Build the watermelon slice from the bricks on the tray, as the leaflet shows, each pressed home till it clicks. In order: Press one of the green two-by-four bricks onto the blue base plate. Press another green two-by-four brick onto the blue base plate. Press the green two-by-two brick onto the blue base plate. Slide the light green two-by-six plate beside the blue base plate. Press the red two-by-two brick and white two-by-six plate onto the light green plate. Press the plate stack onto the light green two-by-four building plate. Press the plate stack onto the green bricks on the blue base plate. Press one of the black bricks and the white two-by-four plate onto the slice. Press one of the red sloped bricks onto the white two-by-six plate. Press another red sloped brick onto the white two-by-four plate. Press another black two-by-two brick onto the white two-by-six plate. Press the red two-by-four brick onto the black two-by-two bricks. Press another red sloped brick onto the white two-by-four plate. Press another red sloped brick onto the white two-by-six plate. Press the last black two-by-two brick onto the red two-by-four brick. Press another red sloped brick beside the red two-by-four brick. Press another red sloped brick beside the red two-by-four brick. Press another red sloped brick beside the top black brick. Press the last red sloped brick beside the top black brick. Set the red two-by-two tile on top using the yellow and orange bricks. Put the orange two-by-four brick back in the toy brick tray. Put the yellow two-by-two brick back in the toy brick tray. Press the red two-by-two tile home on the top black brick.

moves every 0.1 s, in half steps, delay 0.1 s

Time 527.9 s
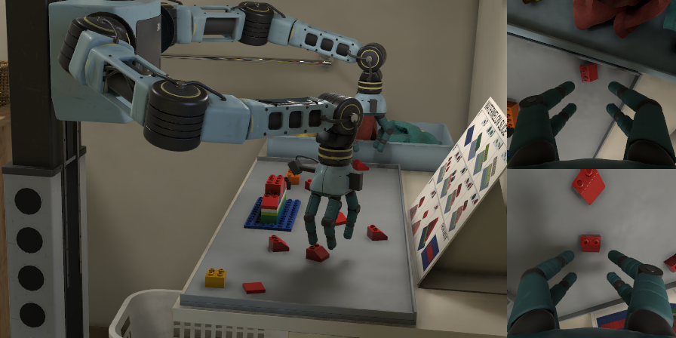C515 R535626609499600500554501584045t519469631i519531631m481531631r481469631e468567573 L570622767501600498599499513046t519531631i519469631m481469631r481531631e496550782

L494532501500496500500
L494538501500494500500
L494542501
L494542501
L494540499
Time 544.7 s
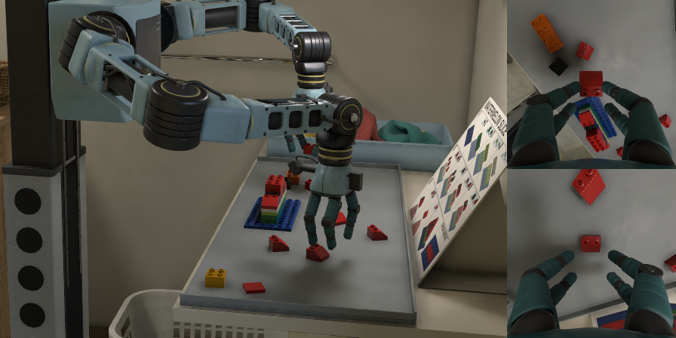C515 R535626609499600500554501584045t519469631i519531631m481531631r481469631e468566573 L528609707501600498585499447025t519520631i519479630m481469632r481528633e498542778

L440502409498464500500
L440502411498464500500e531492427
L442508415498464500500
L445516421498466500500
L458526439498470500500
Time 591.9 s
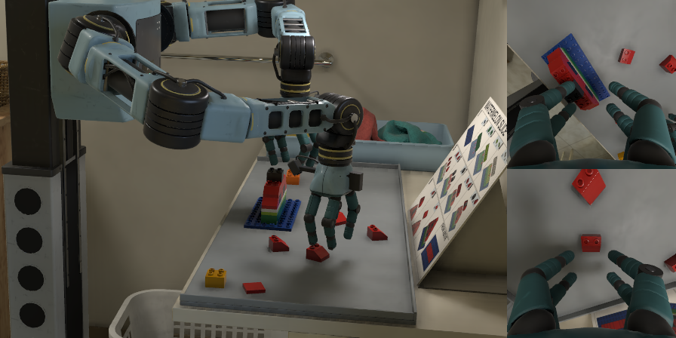C515 R535626609499600500554501584045t519469631i519531631m481531631r481469631e468566573 L519608669499600501572502431046t519531631i519469631m481469631r481531631e509541743

L518506500498548500500
L518506502498550500500
L516504502498550500500
L516504502500550500500
L516504502500550500500
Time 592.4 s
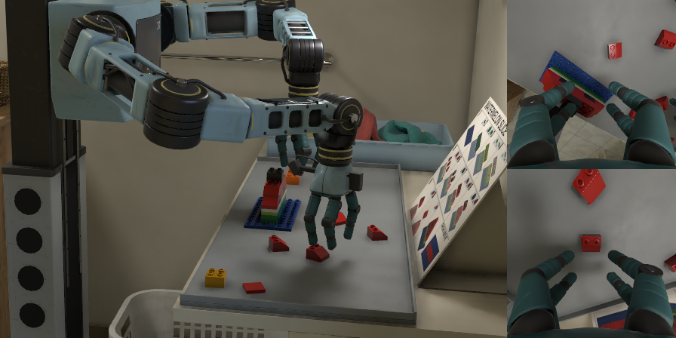C515 R535626609499600500554501584045t519469631i519531631m481531631r481469631e468566573 L523609669499600501543501410046t519531631i519469631m481469631r481531631e510543742

L518506502500550500500
L518506502498548500500
L518506502498548500500
L518510502498550498500
L518514502498550498500
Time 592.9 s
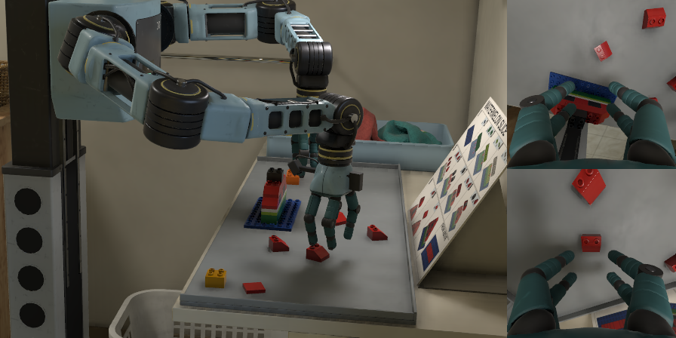C515 R535626609499600500554501584045t519469631i519531631m481531631r481469631e468566573 L527610669498600501508501400046t519531631i519469631m481469631r481531631e510544741

L516518502500550500500
L516522502500550500500
L516526502500550500500
L518528502498550500500
L518528502498548500500
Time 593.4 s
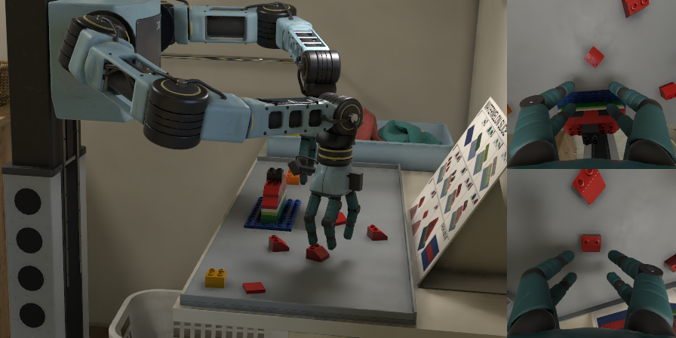C515 R535626609499600500554501584045t519469631i519531631m481531631r481469631e468566573 L532615669499600501472501404046t519531631i519469631m481469631r481531631e510547740

L518526502498548500500
L516526502500550500500
L516528502500550500500
L520530501500550500500
L522532501498548500500
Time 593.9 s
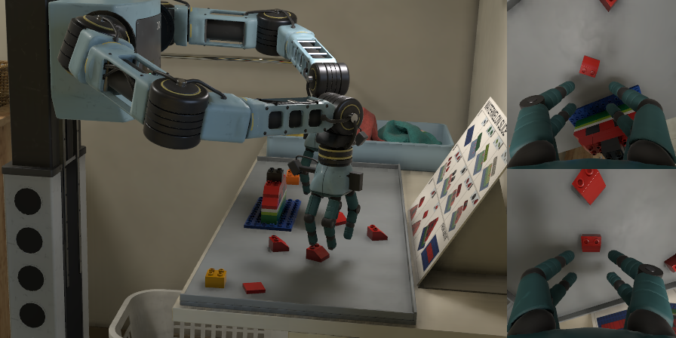C515 R535626609499600500554501584045t519469631i519531631m481531631r481469631e468566573 L536621669498600502439500420046t519531631i519469631m481469631r481531631e510551739

L522532501498542498500
L518530502498532498500
L510520503
L504510503500510500500
hold
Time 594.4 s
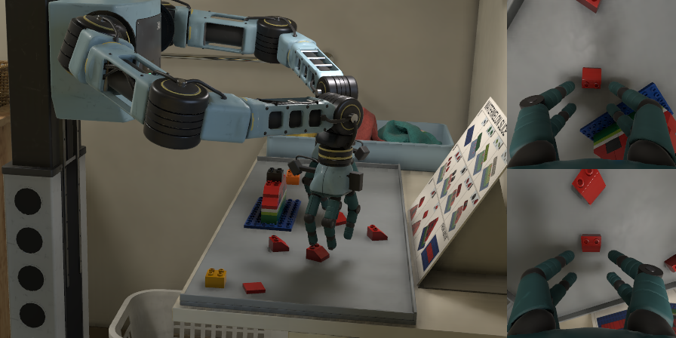C515 R535626609499600500554501584045t519469631i519531631m481531631r481469631e468566573 L540627669499600501422500437046t519531631i519469631m481469631r481531631e509554736

hold
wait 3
L496502503
L496508503
L496518503500502500500
L496526503
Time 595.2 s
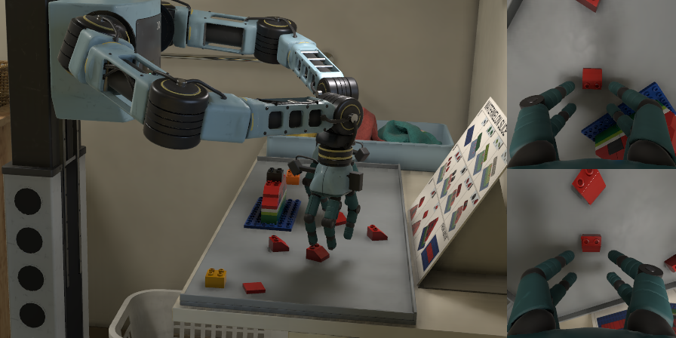C515 R535626609499600500554501584045t519469631i519531631m481531631r481469631e468566573 L540628670499600501421500439046t519531631i519469631m481469631r481531631e509555736

L496530503
L496532503
L498526502
L498520502
hold
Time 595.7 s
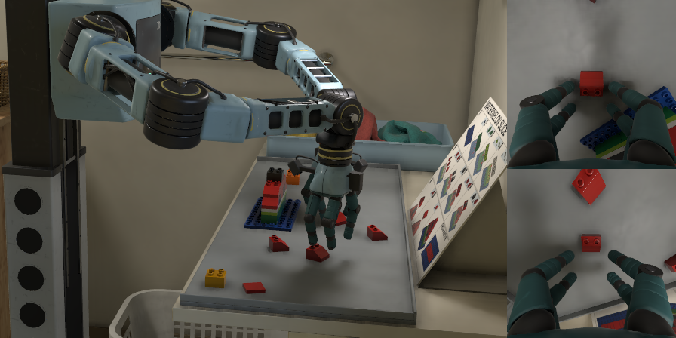C515 R535626609499600500554501584045t519469631i519531631m481531631r481469631e468566573 L540634670498600502421500439046t519531631i519469631m481469631r481531631e509558735

hold
hold
Lt500495500i500505500m500505500r500495500
hold
Lt500495500m500505500r500495500
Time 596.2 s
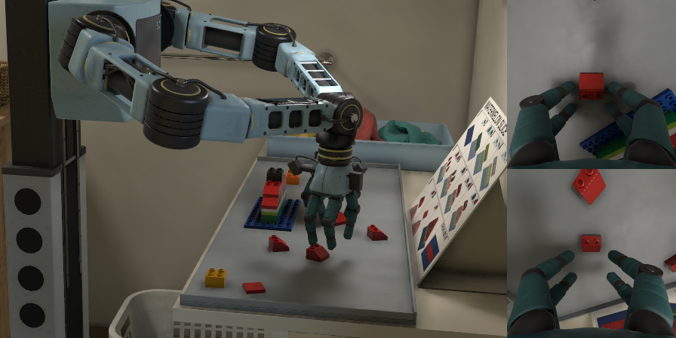C515 R535626609499600500554501584045t519469631i519531631m481531631r481469631e468566573 L540635670499600502421500439044t519529631i519470631m481470631r481530631e509558735

Lt500495500i500505500m500505500r500494500
Lt500495500i500505500m500505500r500494500
Lt500495500i500506500m500505500r500494500
Lt500495500m500505500r500494500
Lt500495500i500506500m500505500r500494500
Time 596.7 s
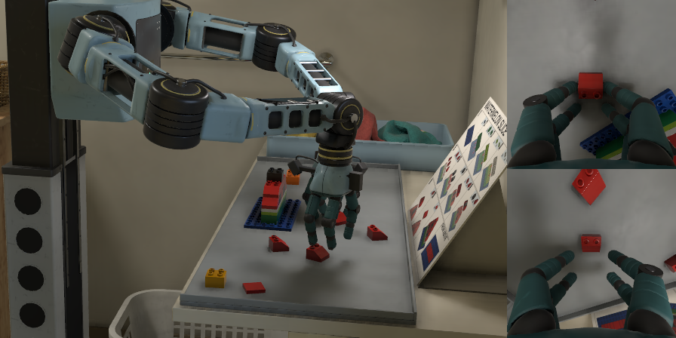C515 R535626609499600500554501584045t519469631i519531631m481531631r481469631e468566573 L540635670499600502421500439033t519522631i519473632m481477631r481523631e509558735

Lt500495500i500506500m500505500r500494500
Lt500501500i500502499m500505500r500494500
Lt500501500m500505500r500494500
Lm500505500r500494500
Li500501500m500505500r500494500
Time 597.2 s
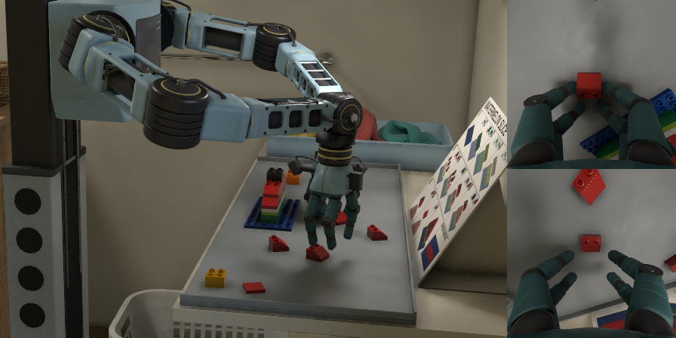C515 R535626609499600500554501584045t519469631i519531631m481531631r481469631e468566573 L540635670499600502421500439030t519520631i519474631m481484631r481515631e509558735

Lm500505500r500494500
Lm500505500r500493499
Lm500505500r500492499
Lm500505500r500492499
Lm500505500r500493499
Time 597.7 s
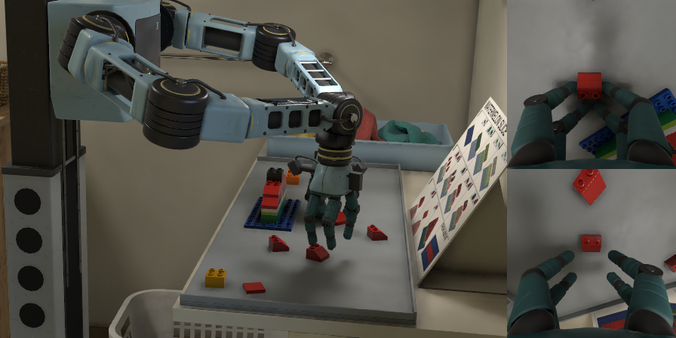C515 R535626609499600500554501584045t519469631i519531631m481531631r481469631e468566573 L540635669498600501421499439031t519520631i519474632m481491631r481510632e509558735

Lt500496499i500507498m500505498r500494497
Lt500487495i500521493m500517490r500482489
Lt500477490i500535484m500529480r500469479
Lt500472485i500542476m500535471r500463470
Li500542476
L498498502
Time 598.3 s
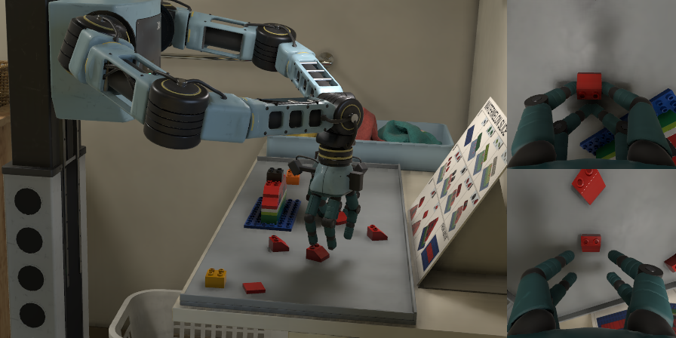C515 R535626609499600500554501584045t519469631i519531631m481531631r481469631e468566573 L540635670499600502421500439025t519517630i519476631m481495630r481505630e509559735

L498494502t500475487i500543476
L498488502
L498482502
L498476502
L498470500
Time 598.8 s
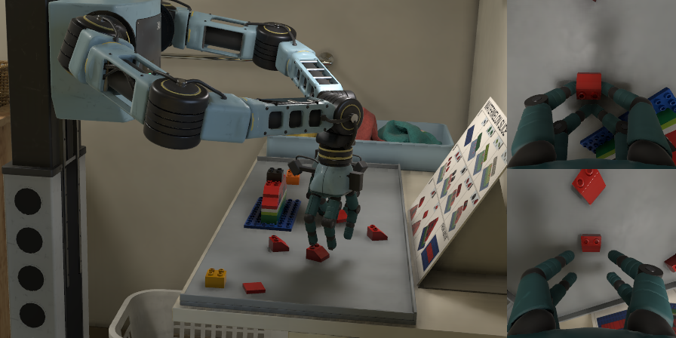C515 R535626609499600500554501584045t519469631i519531631m481531631r481469631e468566573 L540634670499600502421500439025t519517629i519476631m481496630r481505630e509558735

L498466500
L498464502
L498470502
L498480502
hold
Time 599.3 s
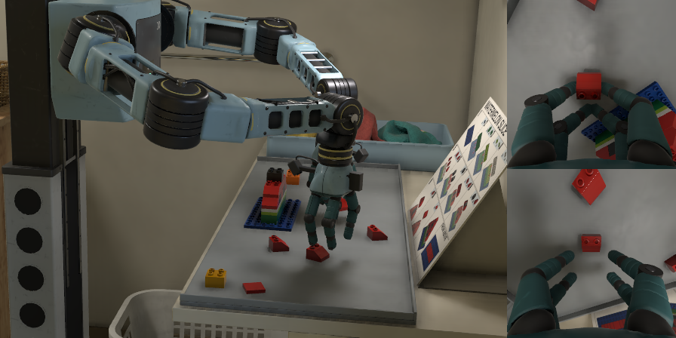C515 R535626609499600500554501584045t519469631i519531631m481531631r481469631e468566573 L540627670499600501420500439025t519517629i519476631m481496630r481505630e509555736

hold
hold
Lt500476489i500543475m500518488r500480487
Lm500491500r500509500
Lt500476490m500488502r500511502
Lm500487503r500512503
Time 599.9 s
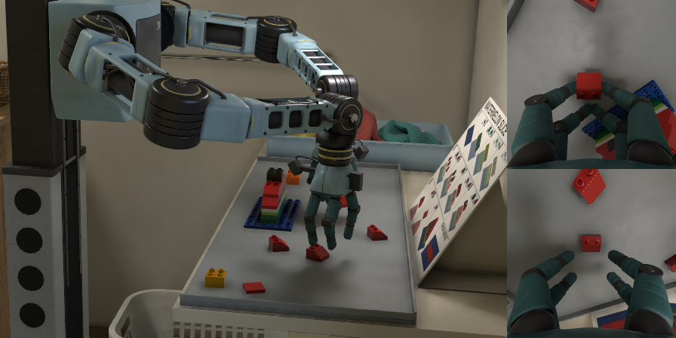C515 R535626609499600500554501584045t519469631i519531631m481531631r481469631e468566573 L540626670498600502421500439025t519517630i519476631m481494629r481506630e509554736

Lt500475489i500542476m500486503r500514503
Lm500487502r500513502
Lm500488501r500512501
Lm500488500r500511500
hold
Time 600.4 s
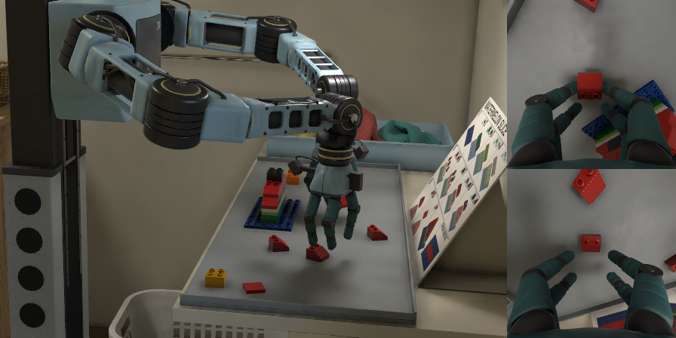C515 R535626609499600500554501584045t519469631i519531631m481531631r481469631e468566573 L540626670498600502421500439025t519518630i519477631m481476633r481524633e509554736

hold
hold
hold
L492488503500494500500
L487476506500484500500
L481460509500470500500
